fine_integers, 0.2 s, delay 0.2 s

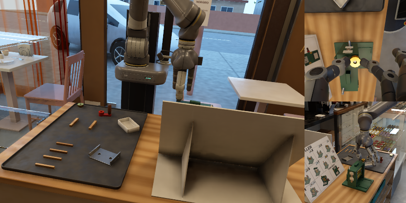R 488 267 170, 0 1 -100, -100 7 0, 21, tips 0 -23 175, 30 95 176, 0 21 177, -30 94 176. Base. Camera 1291 245 464, -91 -10 -39, -14 99 9
48767,26668,17029,-21357,22940,177,2091,0,-2347,17509,3034,9466,17609,0,2074,17750,-3034,9420,17609,0,0,0

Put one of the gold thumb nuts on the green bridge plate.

48778,26668,16792,-21350,22933,170,572,0,-1486,17213,3034,9490,17606,0,721,17248,-3034,9469,17606,-5,0,2
